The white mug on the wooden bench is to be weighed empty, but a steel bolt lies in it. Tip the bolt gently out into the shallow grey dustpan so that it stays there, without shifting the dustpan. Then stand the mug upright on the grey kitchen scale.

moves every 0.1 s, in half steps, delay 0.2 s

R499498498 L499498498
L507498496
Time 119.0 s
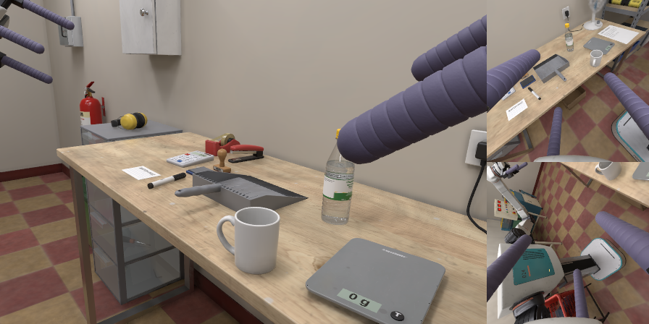C516 R513497298441557557578521560116e530486169 L411499428589543512516495401116e315545369

L519498490503502501500e490484499
L542502480507504503500e476466497
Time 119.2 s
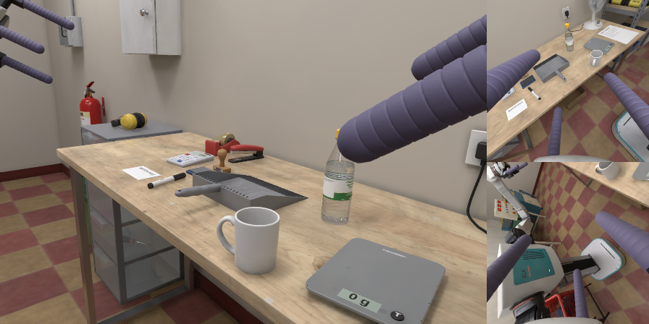C516 R513497298441557557578521560116e530486169 L411499428589543512516495401116e315545369

R499500496 L567508470511508505500e474452500
L583516462512510504500e486456507
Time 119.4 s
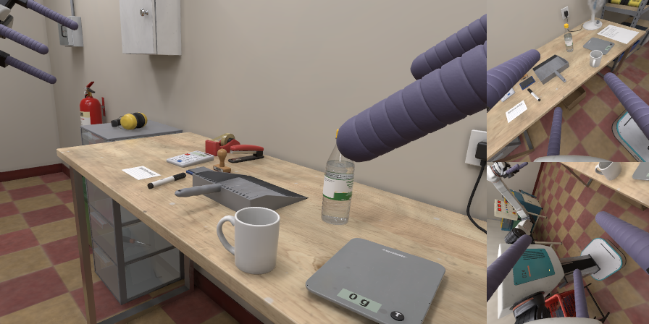C516 R513497298441557557578521560116e530486169 L415499427589543512515496401116e314543369

L588524459512510504500e498468516
L590530458513510506500
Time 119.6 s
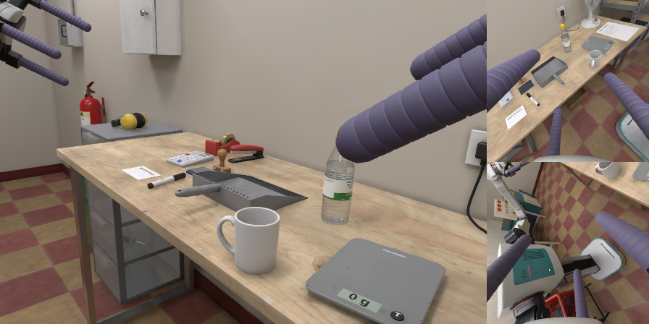C516 R513497298441557557578521560116e530486169 L423500424589545511512501401116e311538369

L588536459515508505500
L585542458514508503500
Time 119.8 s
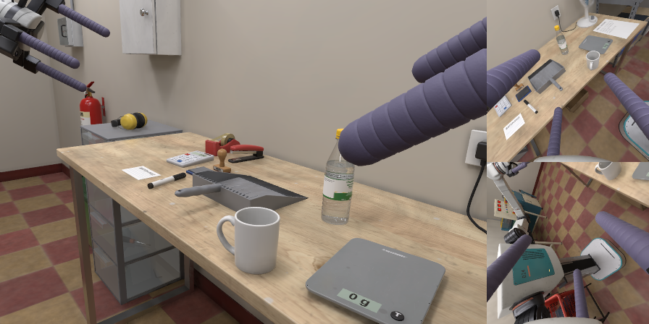C516 R513497297441557557578521560116e530486169 L433504419588546509508506400116e310534371

L582546458512510504500
L579550460512510504500
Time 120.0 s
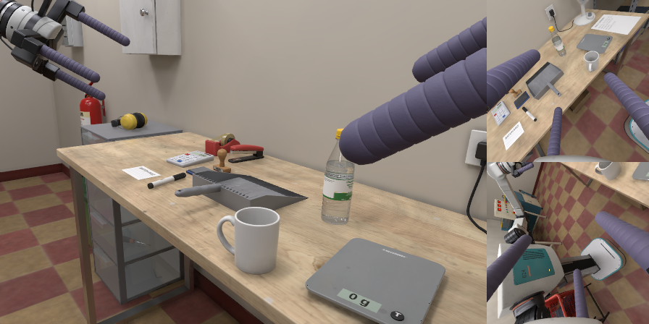C516 R513497298441557557578521560116e530486169 L443508415587548509504511401116e312531374

L579552460512510504500
L578556463512508504500
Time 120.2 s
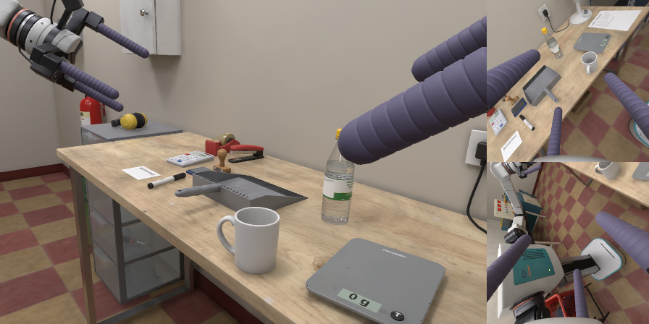C516 R513497298441557557578521560116e530486169 L452514410587549508500516401116e313527377

L577558464514508503500
L572558467514510503500
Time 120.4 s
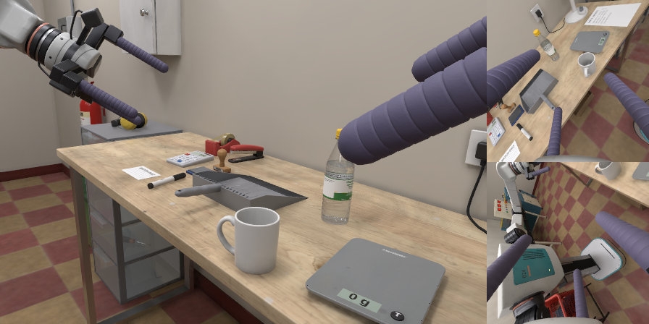C516 R513497298441557557578521560116e530487169 L461520406586550507496520402116e315521380

L566558473512510504500
L564558477512508504500
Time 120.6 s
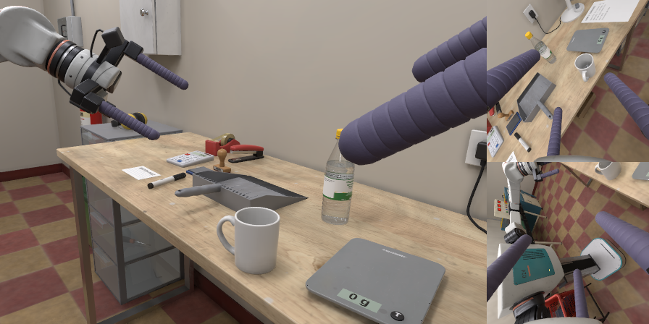C516 R513497298441557557578521560116e530487169 L470527402586551506492525403116e318513385

L561558479513508506500
L561558479513508506500
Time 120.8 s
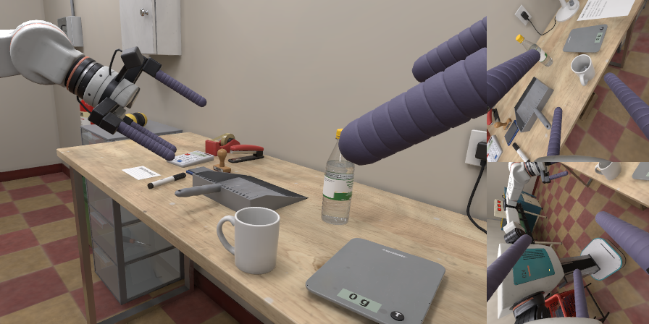C516 R513497298441557557578521560116e530487169 L478533400585553505488529405116e324503389

L561558484515510505500
L559558488514510503500
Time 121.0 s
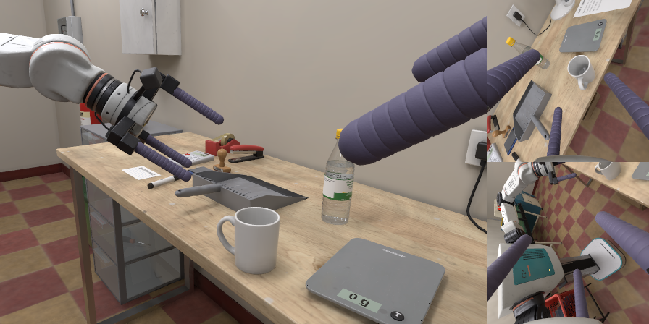C516 R513497298441557557578521560116e530487169 L485540397584555505484533407116e332493393

L545544492509508503500
L525526498507504503500
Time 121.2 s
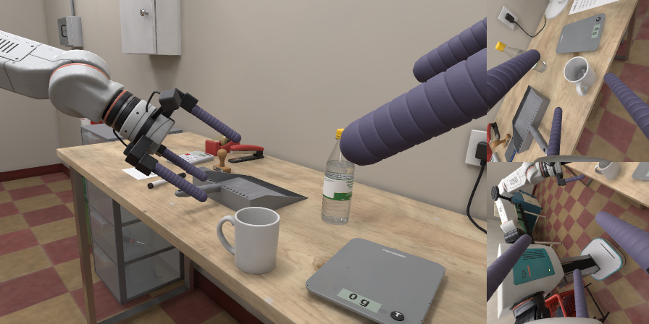C516 R513497297441557557578521560116e530487169 L492547396583556505480538410116e342486397

L510508501
L500500500502500499500
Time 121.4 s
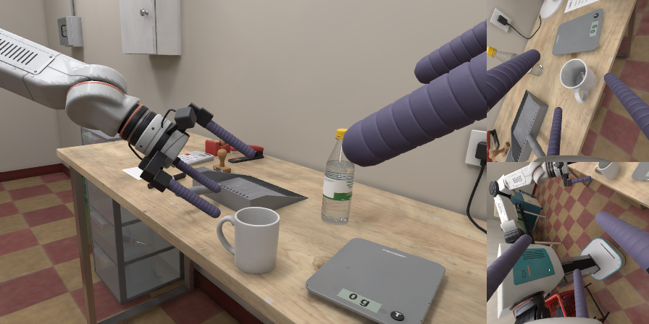C516 R514497298441557557578521560116e530487168 L497552395582557504477540411116e350484400

hold
hold
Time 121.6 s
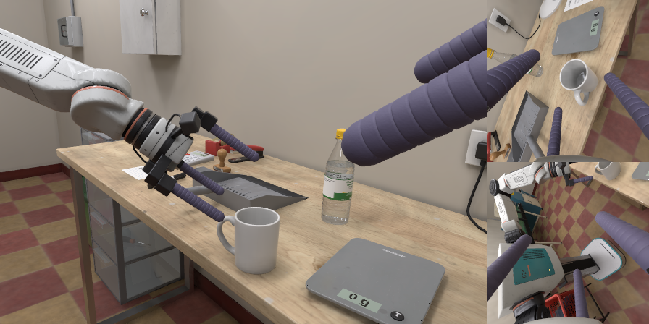C516 R513497297441557557578521560116e530487168 L497553395582557505477541412116e352484400

hold
hold
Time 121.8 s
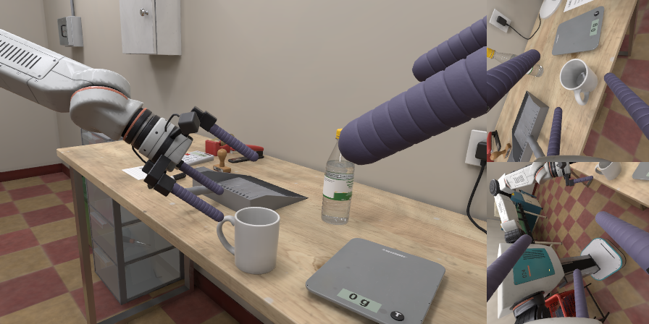C516 R513497297441557557578520560116e530487168 L497553395582557505477541412116e352484400

L497496499
hold
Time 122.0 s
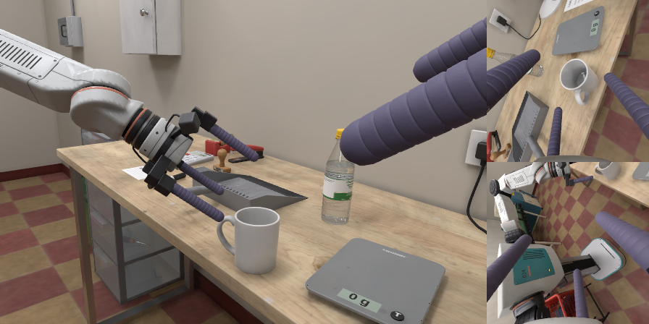C516 R513497297441557557578521560116e530487168 L497553395582557505477541412116e352484400

hold
hold
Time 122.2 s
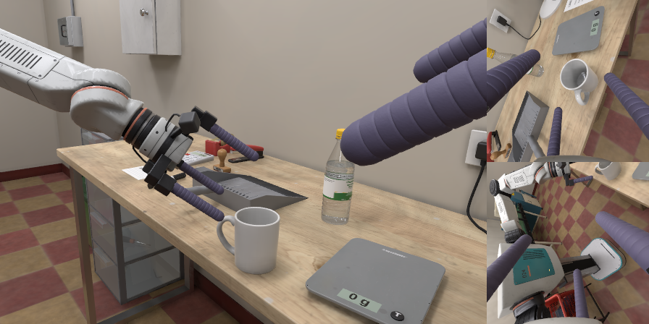C516 R513497297441557557578521560116e530487168 L497552395582557505477541412116e352484400

L504506499
L513516498
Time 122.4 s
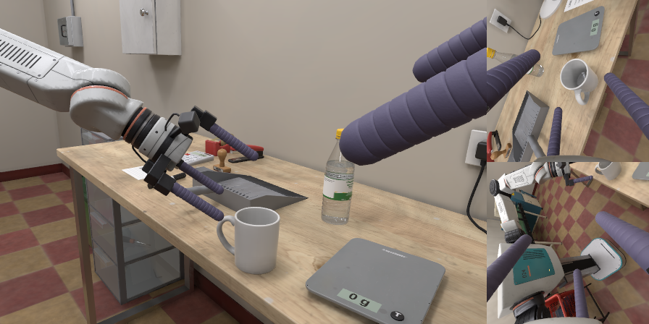C516 R513497297441557557578521560116e530487168 L497552395582557505477541412116e352484400

L528532499
L539546501
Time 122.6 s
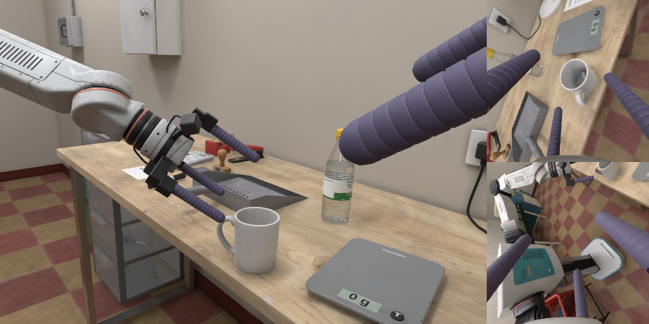C516 R513497297441557557578521560116e530487168 L498554395582557505477541412116e353484400

L544554502
L544554502
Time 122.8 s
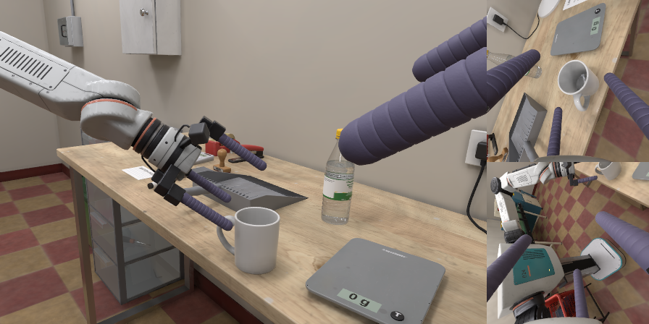C516 R513497297441557557578521560116e530487168 L502558395582557505477541412116e357485402

L539546501
L530536502
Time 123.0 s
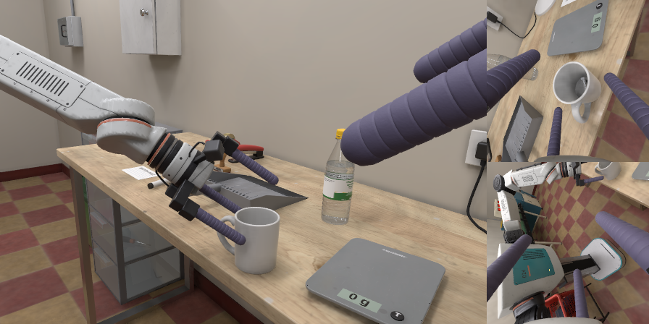C516 R513497298441557557578521560116e530487168 L507564395582557505477541412116e363489404

L522526500
L516518502502500499460
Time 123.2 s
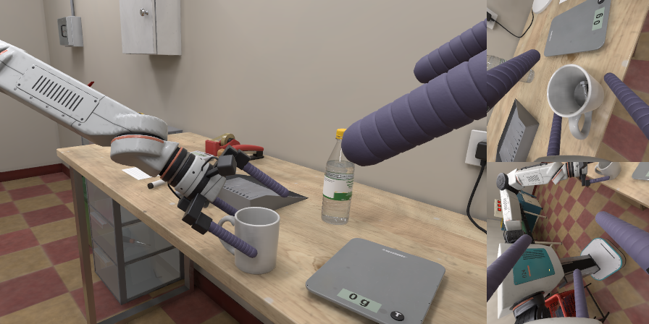C516 R513497298441557557578521560116e530487168 L512569396582557505477541412116e369492405

L510512501502500499460
L507508500500500500460
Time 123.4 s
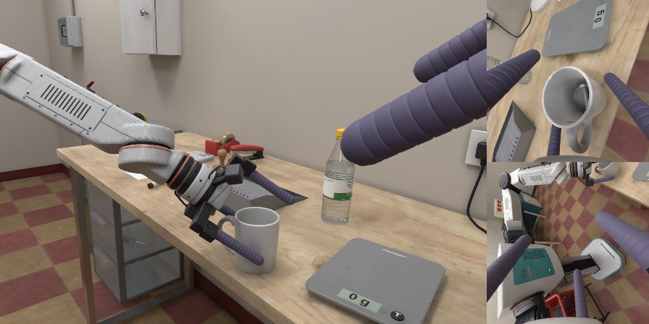C516 R513497297441557557578521560116e530487168 L514572396582557505477541412116e372495406

R497498499 L502504499500500500460
L499500498500500500476
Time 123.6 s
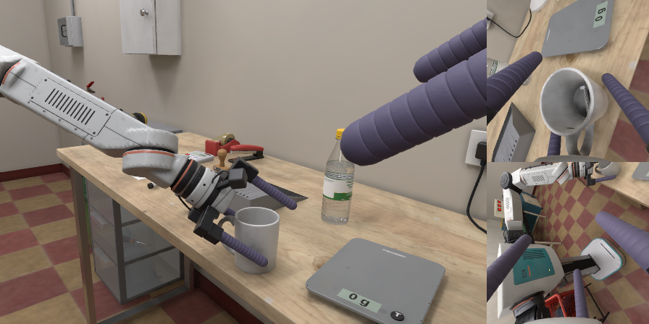C516 R513497297441557557578521560116e530487168 L515574396582557505477541412097e374496406

hold
L497498499
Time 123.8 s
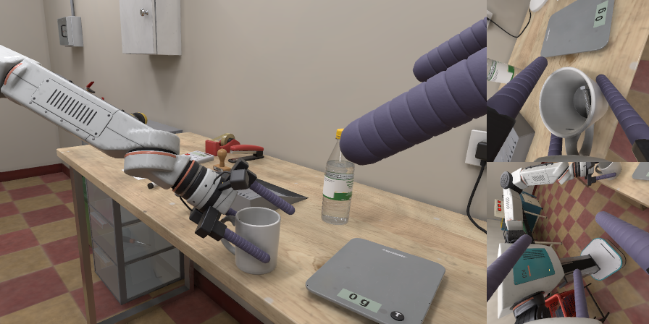C516 R513497297441557557578521560116e530487168 L516574396582557505477541412090e375497406

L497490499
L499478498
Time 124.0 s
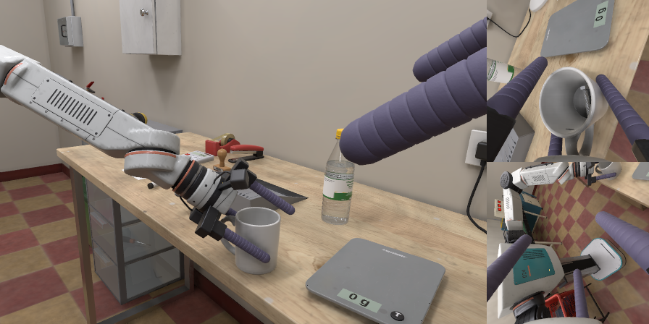C516 R513497297441557557578521560116e530487168 L516574396582557505477541412090e375497406

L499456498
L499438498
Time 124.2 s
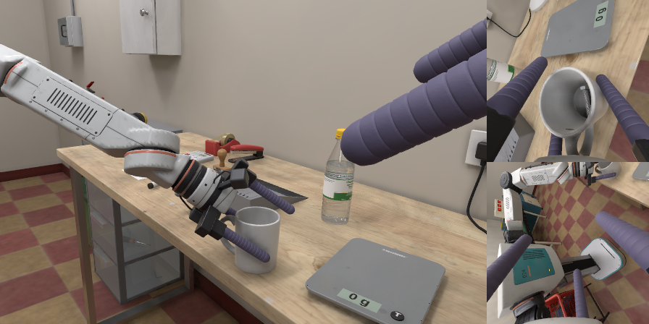C516 R513497298441557557578521560116e530487168 L516573396582557505477541412090e375496406

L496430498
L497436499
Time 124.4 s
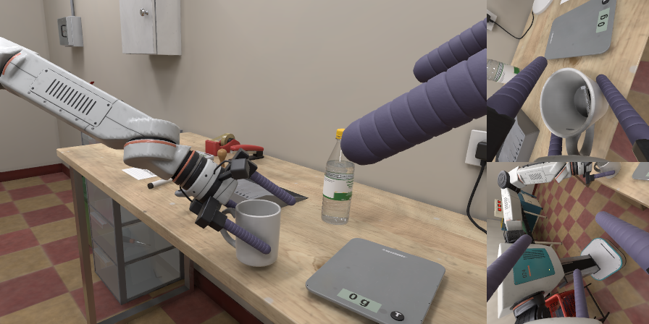C516 R513497298441557557578521560116e530487168 L516568396582557505477541412092e374493406

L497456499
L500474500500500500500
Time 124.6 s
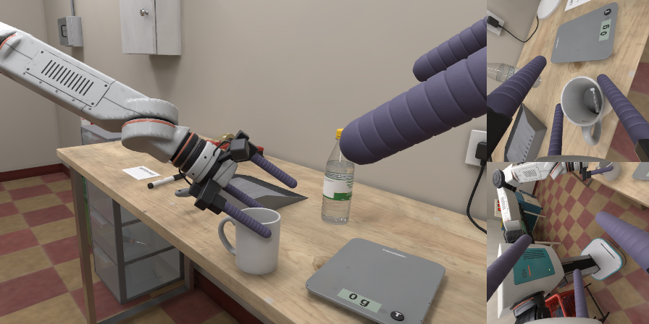C516 R513497297441557557578521560116e530487168 L516560396582557505477541412094e373487404

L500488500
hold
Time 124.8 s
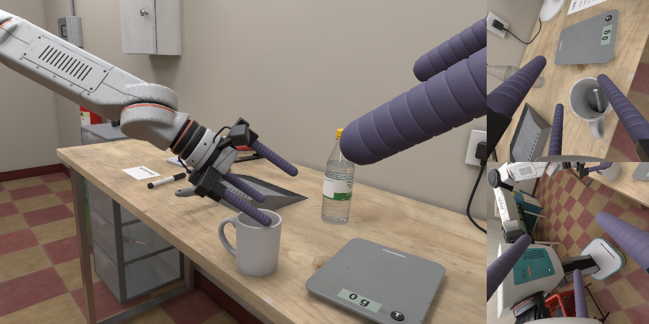C516 R513497297441557557578521560116e530487168 L516556396582557505477541412094e373482403

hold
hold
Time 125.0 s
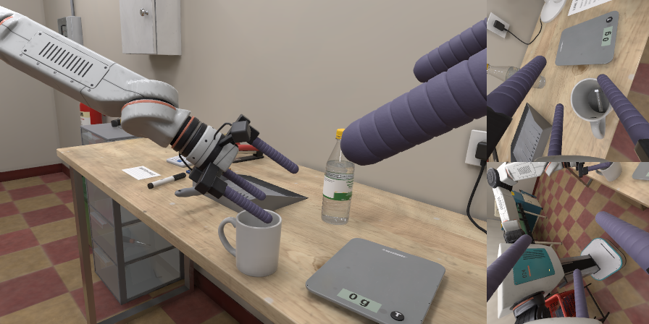C516 R513497297441557557578521560116e530487168 L516555396582557505477541412094e373481403

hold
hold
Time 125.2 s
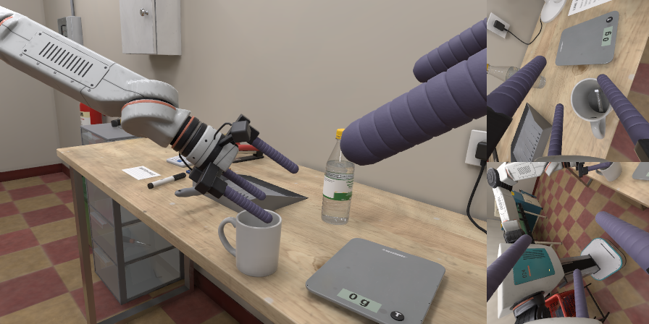C516 R513497297441557557578521560116e530487168 L516555396582557505477541412092e373481403

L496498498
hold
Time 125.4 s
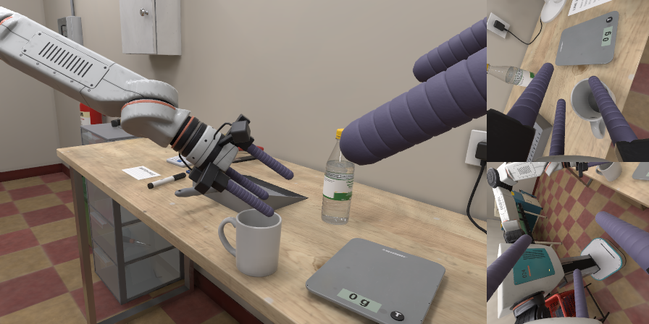C516 R513497297441557557578521560116e530487168 L516555396582557505477541412067e373481403

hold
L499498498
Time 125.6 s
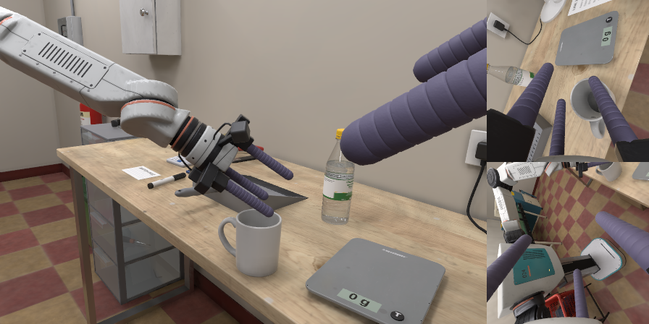C516 R513497297441557557578521560116e530487168 L516555396582557505477541412067e373481403

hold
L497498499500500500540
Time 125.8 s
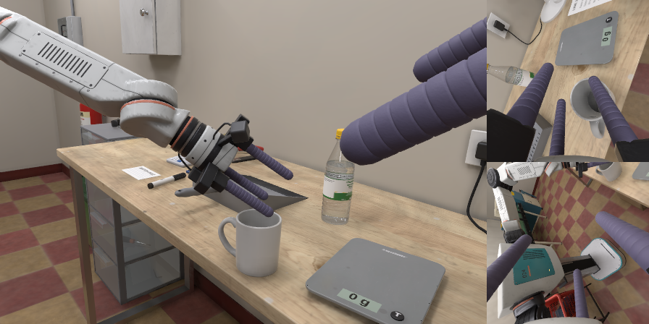C516 R513497297441557557578521560116e530487168 L516555396582557505477541412067e373481403

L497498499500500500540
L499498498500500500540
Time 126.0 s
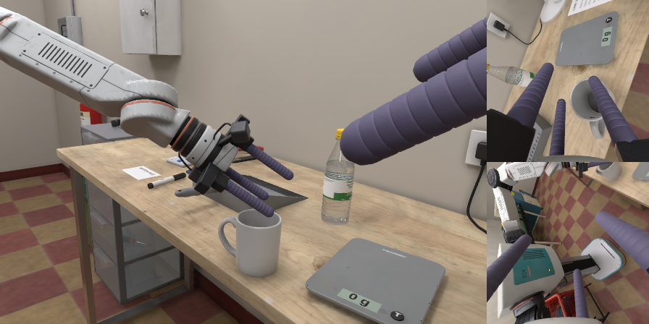C516 R513497297441557557578521560116e530487168 L516555396582557505477541412067e373481403

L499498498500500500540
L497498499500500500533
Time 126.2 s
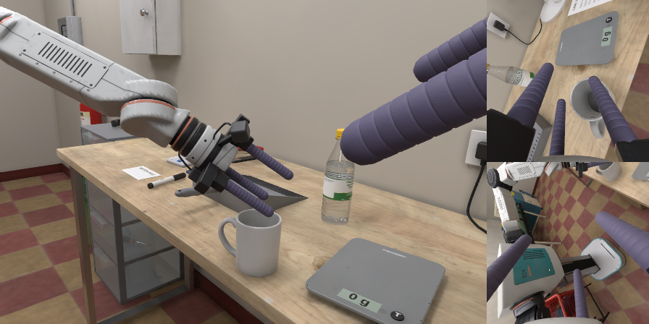C516 R513497297441557557578521560116e530487168 L516555396582557505477541412072e373481403

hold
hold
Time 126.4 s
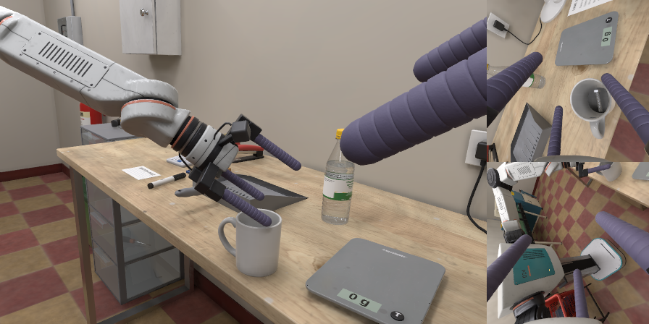C516 R513497297441557557578521560116e530487168 L516555396582557505477541412107e373481403

hold
L499500498
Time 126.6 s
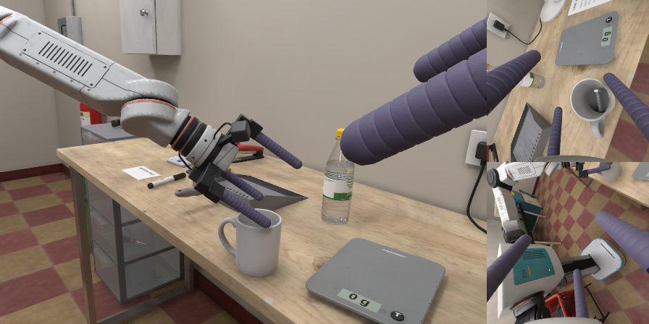C516 R513497297441557557578521560116e530487168 L516555396582557505477541412116e373481403

L501506494
L501516490
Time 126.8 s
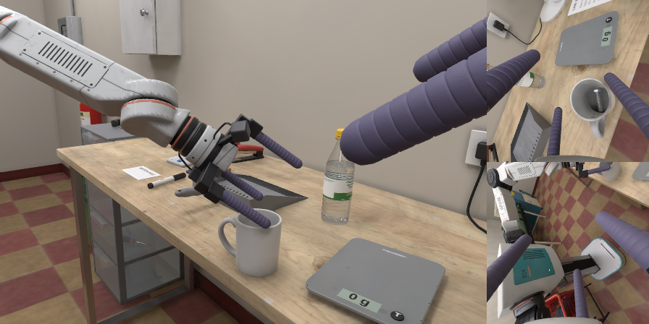C516 R513497297441557557578521560116e530487168 L516555396582557505477541412116e373481403

L501538490
L498554494
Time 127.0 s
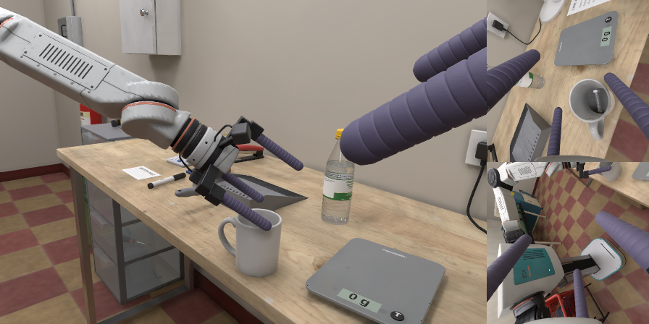C516 R513497297441557557578521560116e530487168 L516557395582557505477541412116e373482403

L498554497
L498546497
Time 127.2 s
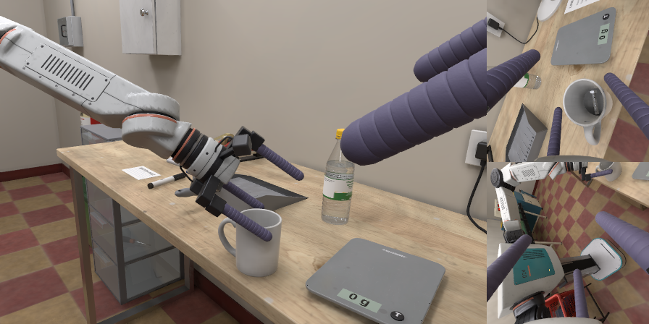C516 R513497297441557557578521560116e530487168 L516562394582557505476541412116e374485404

L497534499
L497524499502500499460
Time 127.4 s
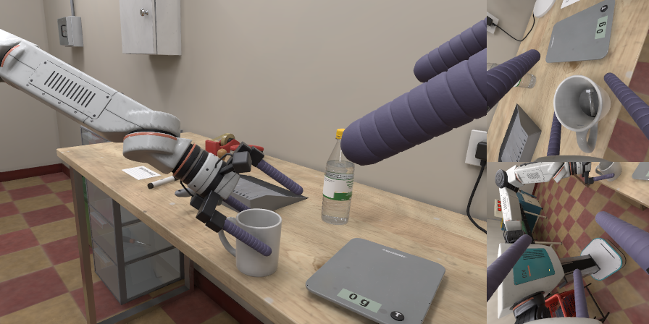C516 R513497298441557557578521560116e530487168 L516568394582557505476541412116e375490405

L499516498502500499460
L497512499500500500460
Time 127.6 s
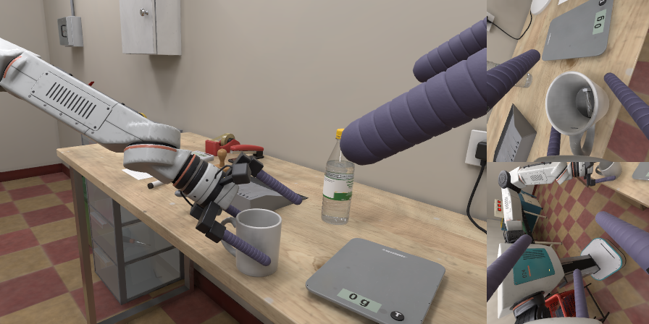C516 R513497297441557557578521560116e530487168 L516571394582557505477541412116e375494406

L497506499499500498460
L498500497499500498476
